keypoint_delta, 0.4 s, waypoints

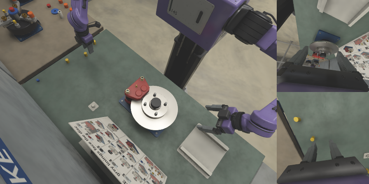R -252 777 650, 1 100 0, 70 -1 -71, 42. L 320 689 219, -56 77 32, -51 0 -86, 94. Base. Camera 888, 4 90 44, 100 -5 0

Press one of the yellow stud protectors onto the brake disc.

R457555533499499500499500500 L500500500 B500500500
